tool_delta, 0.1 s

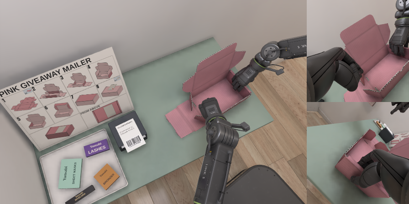R 378 921 485, 2 100 2, -81 3 -59, 12, tips 13 27 104, 18 51 105, 3 51 104, -10 49 102, -23 48 91. L 211 795 335, 19 93 31, 28 25 -93, 0, tips 18 -37 67, 15 -41 105, 5 -36 63, -9 -34 55, -19 -33 51. Base. Camera 1738, 0 91 41, 100 0 0

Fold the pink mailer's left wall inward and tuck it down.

R499501460497501504522t500487500i500513500m500513501r500513500l500518500 L500500500t499500500i500500500m500499501r500500501l500500500 B500500500
